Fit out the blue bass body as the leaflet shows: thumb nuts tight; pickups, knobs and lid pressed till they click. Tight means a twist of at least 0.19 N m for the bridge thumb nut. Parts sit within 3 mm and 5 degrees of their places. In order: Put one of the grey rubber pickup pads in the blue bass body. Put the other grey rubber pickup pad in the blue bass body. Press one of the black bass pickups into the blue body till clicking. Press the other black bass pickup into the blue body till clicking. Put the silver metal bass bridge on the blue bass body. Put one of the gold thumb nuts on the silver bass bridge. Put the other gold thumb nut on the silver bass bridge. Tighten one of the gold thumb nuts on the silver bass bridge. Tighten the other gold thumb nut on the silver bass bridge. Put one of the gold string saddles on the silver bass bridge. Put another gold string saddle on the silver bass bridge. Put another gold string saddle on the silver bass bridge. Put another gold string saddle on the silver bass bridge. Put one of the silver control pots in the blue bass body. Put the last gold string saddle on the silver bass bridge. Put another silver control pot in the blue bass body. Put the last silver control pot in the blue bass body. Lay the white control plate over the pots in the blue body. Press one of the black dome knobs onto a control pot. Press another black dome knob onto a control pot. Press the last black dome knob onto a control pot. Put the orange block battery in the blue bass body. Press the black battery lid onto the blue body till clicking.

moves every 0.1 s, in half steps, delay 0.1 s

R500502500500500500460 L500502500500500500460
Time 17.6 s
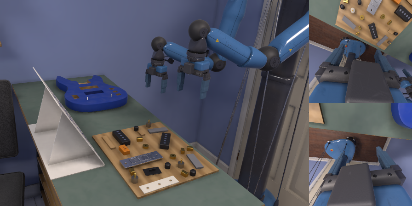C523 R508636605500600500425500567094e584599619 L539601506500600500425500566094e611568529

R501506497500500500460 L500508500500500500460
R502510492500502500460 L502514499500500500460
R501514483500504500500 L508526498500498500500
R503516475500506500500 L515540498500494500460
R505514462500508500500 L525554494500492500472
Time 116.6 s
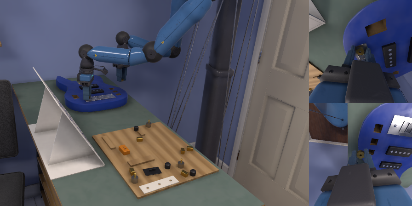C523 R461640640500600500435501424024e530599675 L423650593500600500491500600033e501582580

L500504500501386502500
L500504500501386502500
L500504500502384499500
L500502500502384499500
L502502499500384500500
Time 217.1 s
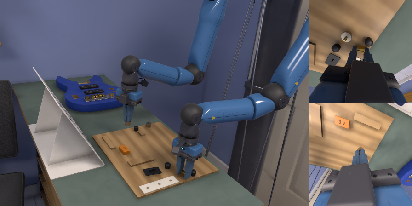C523 R480640520499600500413500549004e547598561 L535660463501600500575499433024e610591489

L500486500
L500468500
L499454503
L490442506500496500500
L481438512500492500500
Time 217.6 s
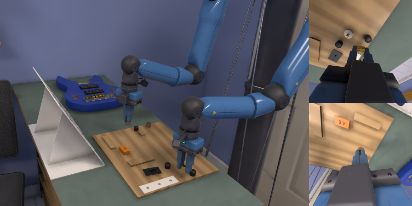C523 R480640520499600500413500549004e547598561 L535653463500600500575499433024e610592489

L470448516500488500500
L458464523500486500500
L448480530502482499500
L440492532502476499500
L438500533501476502500
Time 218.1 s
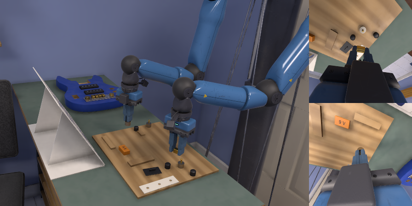C523 R480640520499600500413499549004e547598561 L526640468501600500582499443024e602588490

L441502534499478503500
L452502529500482500500
L464502522500486500500
L475504513501490502500
L486504508501494502500
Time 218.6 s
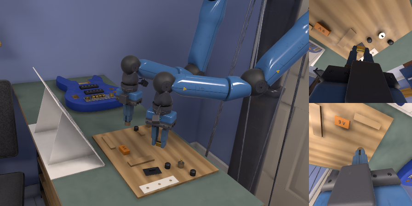C523 R480640520499600500413499549004e547598561 L511640476501600500592499460024e589580491

L493502504
hold
hold
hold
B500498498
B499493493
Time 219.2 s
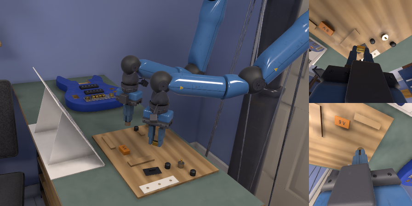C523 R480640520499600500413500549004e547598561 L509640477500600500593500463024e588578491

B498486486
R499504506499500498500 B498479479
B497472472
R494506506 B496466466
B495461461
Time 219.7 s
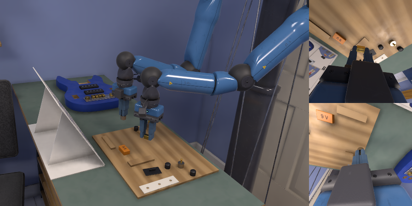C523 R473640535500600500416500554004e542598572 L499640490500600501590501457024e577578500

B494457456
B493454452
B493452450
B493451449
B493450449
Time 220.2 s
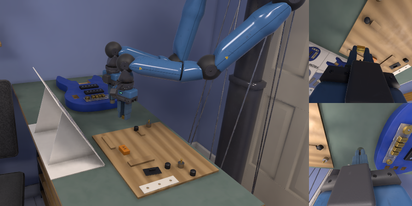C523 R456640579500600500427500568004e530598602 L473640530500600500581500442024e553578525

B493451450
B494453452
B494457456
B495461460
B496466465
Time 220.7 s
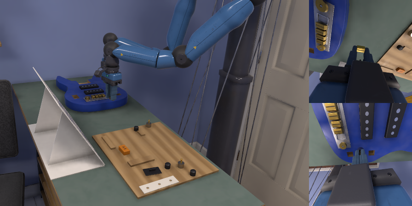C523 R446640629500600500441500580004e524598638 L454640578500600500569500428024e532578558

B497472471
B497478477
B498485484
B499492492
hold
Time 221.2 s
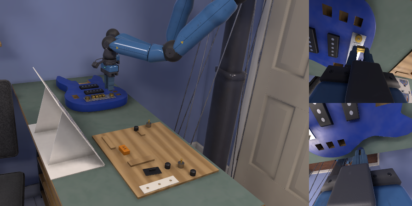C523 R445640657500600499449500586004e524598657 L448640606500600500561500421024e523578577

hold
hold
hold
hold
hold
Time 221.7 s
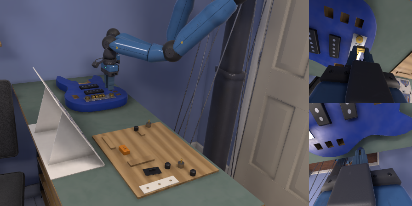C523 R446640657500600500450500586004e524598658 L449640606500600501561500421024e523578578

R501502502 L501502502500494500500
L500504500500486500500
L501504497500474500500
L499502498500462500500
L498502501500448500500
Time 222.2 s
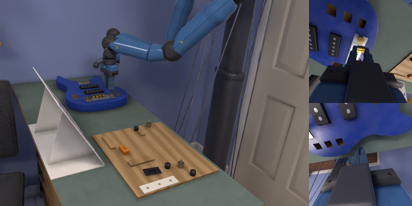C523 R446640657500600500450500586004e524598658 L448640606500600500572500431024e523578578

L499504503500434500500
L499504503500424500500
L498504501500416500500
L498502501500412500500
L498502501500412500500
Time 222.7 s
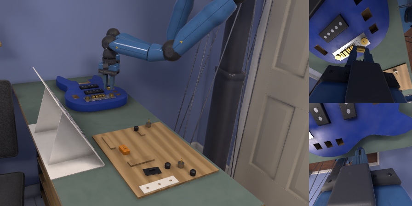C523 R446640658500600500450500586004e524598658 L448640606500600500599500485024e523578578

L498502501500412500500
L498504501500410500500
L498504501500410500500
L497502502500412500500
L498502501500412500500
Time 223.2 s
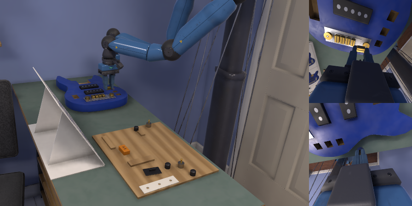C523 R446640657500600500450500586004e524598658 L447640607500600500576500565024e522578578

L498504501500410500500
L498504501500410500500
L498502501500412500500
L498502501500420500500
L498504501500430500500
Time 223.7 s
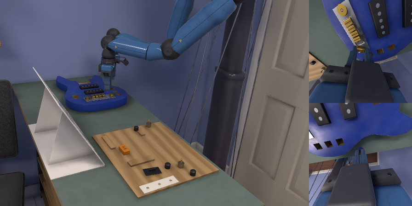C523 R446640657500600500450500586004e524598658 L447640607500600500493500600024e521576579

L500506500500442500500
L500510500500454500500
L500514500501470502500
L500514500501482502500
L500512500
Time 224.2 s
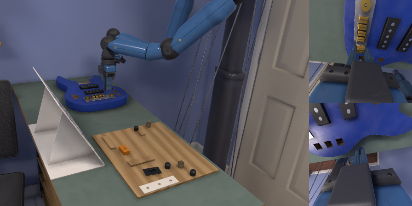C523 R446640658500600500450500586004e524598658 L446642607500600500451500587024e521576579

L500510500500498500500
hold
hold
L500504500
hold
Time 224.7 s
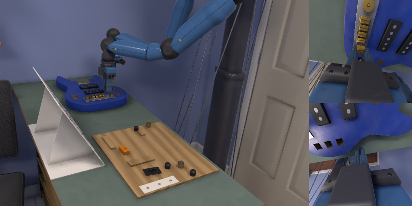C523 R446640658500600500450500586004e524598658 L446643607500600500449500586024e521576579

hold
hold
hold
L502502499
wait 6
L498504497
L497506495
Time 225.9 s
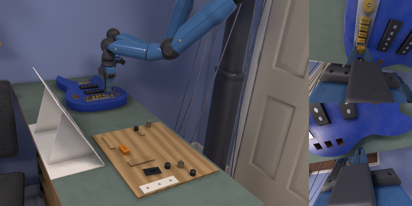C523 R446640658500600500450500586004e524598658 L446643607500600500449500586024e521576579

L500514496
L501520497
L502524499
L500524500
L500522500
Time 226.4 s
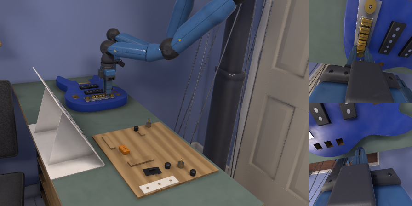C523 R446640657500600500450500586004e524598658 L446646606500600500449500586024e520576579

L500518500
hold
hold
hold
L501506502
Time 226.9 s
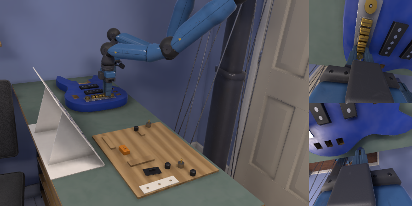C523 R446640657500600500450500586004e524598658 L446648606499600500449500586024e520575579

L501498502
L500490500
L502486499
L503492501
hold
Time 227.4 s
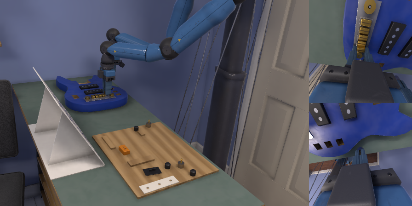C523 R446640658500600500450500586004e524598658 L446646606499600500449500586024e520576579

L500502500
hold
hold
hold
hold
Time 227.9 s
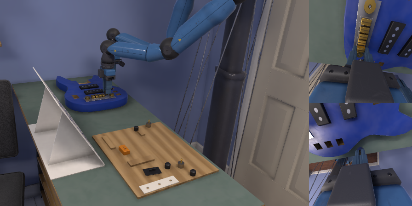C523 R446640658500600500450500586004e524598658 L446646606500600500449500586024e520576579

L501502502500498500500
L499504503
L499514503
L500522500
L500520500
L500516500
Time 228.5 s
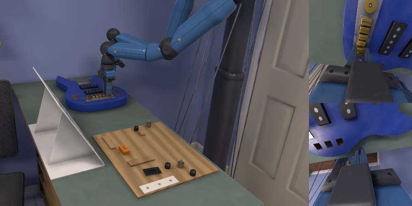C523 R446640658500600500450500586004e524598658 L446648607500600500448500585024e520575579

L500512500
hold
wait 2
L500506500500500500514
L500506500500500500508
hold
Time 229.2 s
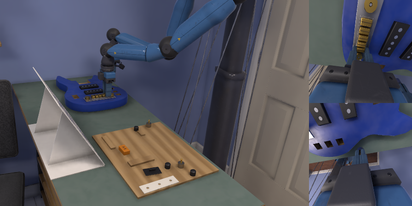C523 R446640657500600500450500586004e524598658 L446649607500600500448500585024e519575579

hold
L500500500
L502490499
R501502497 L504480495500498500500
R504502491 L509468488
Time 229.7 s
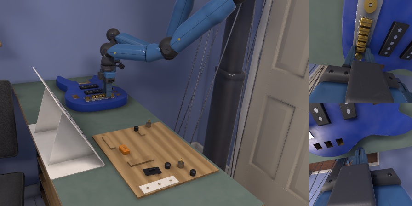C523 R446640657500600500450500586004e524598658 L446648607500600500448500585032e520576579

R507502481 L516466476500498500500
R513504468 L525474464500496500500
R518504453 L533486451499496498500
R523504439 L542496439499494498500
R527502425 L549502430500492500486
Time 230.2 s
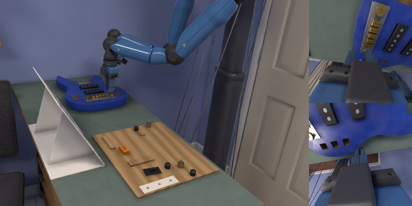C523 R448640651500600500450500586004e526598657 L451640599499600500446500584032e527582574

R530502416 L553504423500492500500
R532504415 L553506423499494498500
R529504421497498499500 L549506430499494498500
R525504433 L540504443499494498500
R520504448 L531504455500496500500
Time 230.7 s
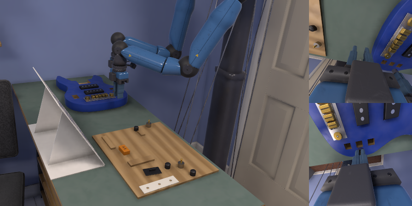C523 R456640628500600500449500586004e530599655 L465640579499600500440500580018e543592564

R513504464500500500500 L521504469500496500500
R507502477 L513504480
R504504488 L507504489
R502508496
R500510500
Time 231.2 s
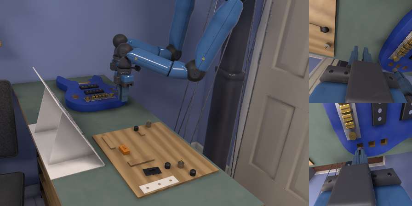C523 R459640619500600500449500586004e530599653 L470640571499600500438499578018e549595561

hold
R500504500
hold
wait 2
R500516500
R500526500
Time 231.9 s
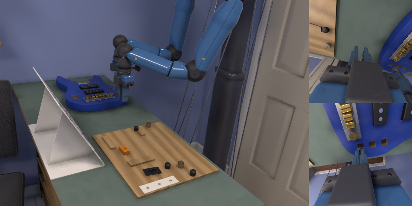C523 R459640619500600500449500586004e530599654 L470640571500600500438500578018e548595561

R503530501
R503528501
R500524500
R500516500
R500510500
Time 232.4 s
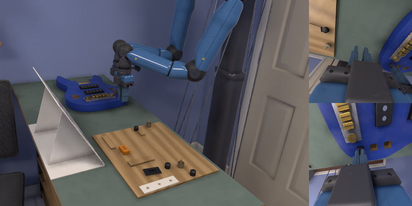C523 R460647619500600500449500586004e531599654 L470640571500600500438500578018e548595561

hold
hold
hold
R500514500
R500524500
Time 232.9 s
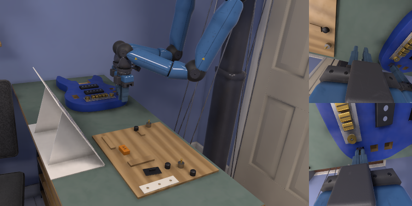C523 R459648619500600500449500586004e531599654 L470640571500600500438500578018e548595561

R500524500
R503516501
R502510499
R500506500
hold
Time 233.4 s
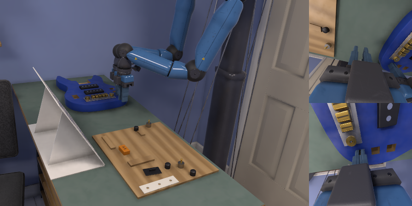C523 R460652619500600500449500586004e531599654 L470640571500600500438500578018e548595561

hold
R500504500500500500514
R500504500500500500511
hold
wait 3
R500498500 L502504496
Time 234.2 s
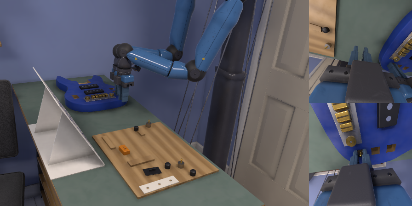C523 R459652619500600500449500586015e531599654 L470640571500600500438500578018e548595561

R502488499 L508504490
R504476495 L517504478
R508462490 L526504463
R514458477500498500500 L538502444
R525464461 L549502427
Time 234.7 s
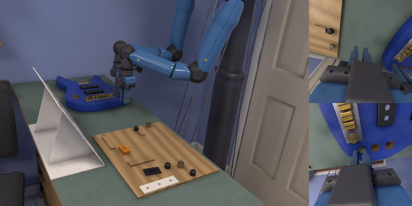C523 R460646618500600500449500586015e531599654 L473640566500600500438500578018e552596559

R535476443500496500500 L560504414
R546490427 L567504400
R556500412499496498500 L572504392
R565504399499494498500 L576504390
R569504391500492500500 L576506390
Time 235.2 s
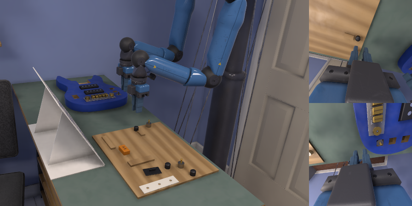C523 R473640598500600500446500584015e531599649 L492640538499600501438499578018e570599555

R570504389500494500500 L574506391
R570504389499494498500 L576504390
R568504390499494498500 L575502388
R562504398499494498500 L575506388
R556504412497494499500 L573508389
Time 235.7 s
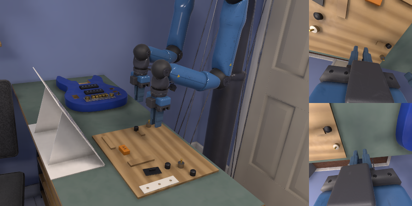C523 R490640570499600501441499581015e529597639 L511640510499600501438499578018e575599555

R545504428497496499500 L570516396
R535504446 L562528406
R523502465499498498500 L552540421
R513504480 L543546436
R505504490 L531542455
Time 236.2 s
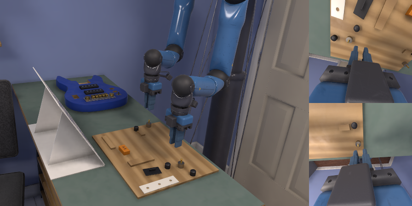C523 R502640552500600500438500578015e528593626 L530646482499600501438499578018e572599548

L517532471
L508520483
hold
hold
L500504500
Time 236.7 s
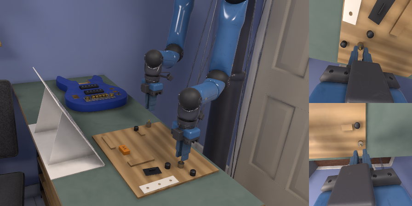C523 R502640551500600500438500578015e528593626 L534652476500600500438500578018e572599546

hold
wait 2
L500516500
L501528502
L501526502
L500518500
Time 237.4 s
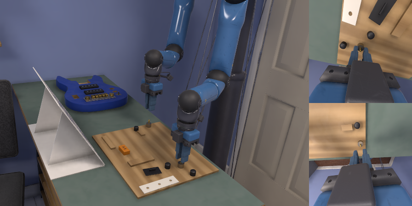C523 R502640551500600500438500578015e528593626 L534655476500600500438500578018e572599547

L500510500
hold
hold
L500504500500500500482
hold
hold
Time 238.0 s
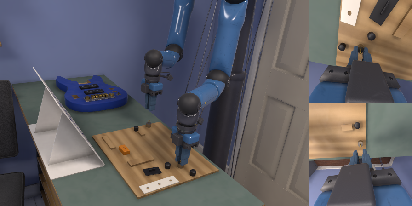C523 R502640551500600500438500578015e528593626 L534657476500600500438500578018e572599547

hold
hold
hold
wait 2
R500510500 L498496501
R500518500 L498486504
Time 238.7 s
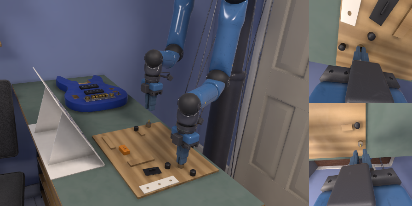C523 R502640551500600500438500578015e528593626 L534657476500600500438500578005e572599547

R499530503 L495470510
R499538503 L488456519500498500500
R500542500 L481450526
R500540500 L478450532
R500530500 L475462536500498500500
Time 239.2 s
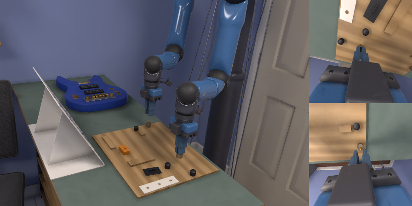C523 R502649551500600500438500578015e529593627 L530645481500600500437500578005e572599549

R500520500 L475476536
L477490535502498499500
L478500530
R501504502 L485504521
L491504512501498502500
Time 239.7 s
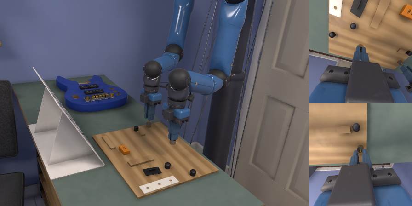C523 R502652551500600500438500578015e529593627 L524640490500600500436500577005e573599551

R500504500 L497502507
hold
L500504500
R500504500
hold
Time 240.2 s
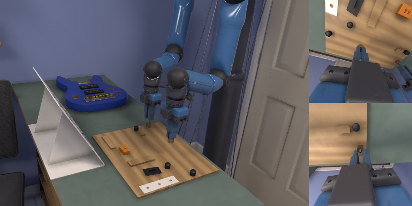C523 R502652551500600500438500578015e529593627 L523640492500600500435500576005e573599552

hold
R502516499
R502528499
R500526500
R500518500
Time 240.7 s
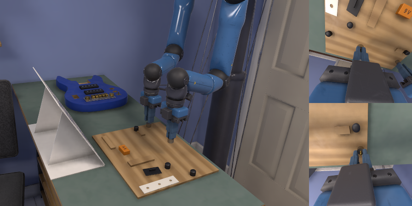C523 R502655551500600500438500578015e529593627 L523640492500600500435500576005e573599552

R500510500
hold
R501504502500500500485
hold
hold
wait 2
